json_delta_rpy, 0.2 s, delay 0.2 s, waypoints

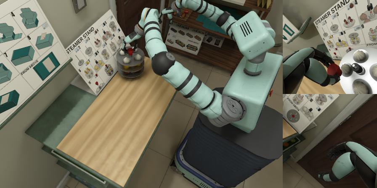R 644 -229 1026, 0 0 -100, 99 13 0, 43, tips 13 12 104, 20 67 105, 5 68 106. L 635 135 1070, -1 0 -100, -55 -83 1, 27, tips 13 -19 104, 20 -58 105, 5 -59 105. Base. Camera 126 767 1795, 33 -49 -81, -81 -58 1

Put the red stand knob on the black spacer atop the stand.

{"right": {"position": {"x": 0.1, "y": -0.4, "z": -0.1}, "rotation": {"roll": -0.3, "pitch": 0.3, "yaw": 0.0}, "grip": 0.53, "thumb": {"thumb_x": 0.1, "thumb_y": -0.2, "thumb_z": 0.0}, "index": {"index_x": 0.0, "index_y": 0.2, "index_z": 0.0}, "middle": {"middle_x": -0.1, "middle_y": -0.7, "middle_z": -0.1}}, "left": {"position": {"x": 23.8, "y": -26.6, "z": 4.4}, "rotation": {"roll": -0.1, "pitch": -0.6, "yaw": 3.5}, "grip": 0.15, "thumb": {"thumb_x": 1.1, "thumb_y": -11.5, "thumb_z": -2.5}, "index": {"index_x": -0.9, "index_y": 7.4, "index_z": -1.0}, "middle": {"middle_x": 0.2, "middle_y": 3.5, "middle_z": -1.3}}, "base": {"forward": 0.8, "left": -0.4, "turn_left": 0.0}}
